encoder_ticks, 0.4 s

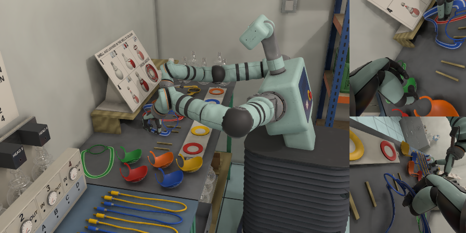R joints 101 9 -43 59 112 -88 -34, 565 190 893, 25 18 -95, -45 89 5, 0, tips 12 49 83, 21 20 76, 5 38 52. L joints 104 114 -80 118 112 -60 34, 517 388 919, 0 0 -100, -98 21 0, 9, tips 14 -24 91, 15 -55 92, 5 -37 63. Torso joints 106. Base. Camera -48 1399 1596, 37 -80 -47, -92 -40 -5
3200,2155,1557,2718,3327,1049,1661,0,12,49,83,21,20,76,5,38,52,3227,3351,1133,3389,3325,1368,2436,9,14,-24,91,15,-55,92,5,-37,63,106,0,0,2048

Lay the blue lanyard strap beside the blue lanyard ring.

3142,2182,1568,2758,3322,1074,1654,0,19,57,74,21,21,77,5,38,52,3227,3351,1133,3389,3325,1368,2436,9,14,-24,91,14,-54,92,5,-37,63,106,0,0,2048
